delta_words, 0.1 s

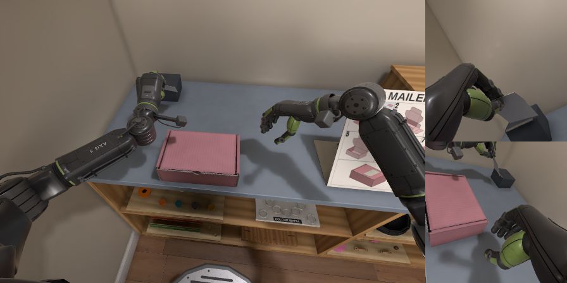R 168 422 379, -26 96 -3, -63 -15 76, 31, tips 15 24 124, 21 70 125, 4 70 125, -12 71 122, -28 73 109. L -171 394 582, 0 50 87, -1 87 -50, 0, tips 15 -39 123, 21 -49 125, 4 -53 125, -12 -45 121, -27 -49 109. Base. Head 6 50. Camera 575, 0 77 64, 100 0 0

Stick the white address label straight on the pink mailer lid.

R right 0t500501500i500500500m500500500r500501500l500500500 L right 27 up 3 near 41 tipnear 1 ccw 3 open 1t501489496i499508497m500503499r501500500l500500500 B500500500
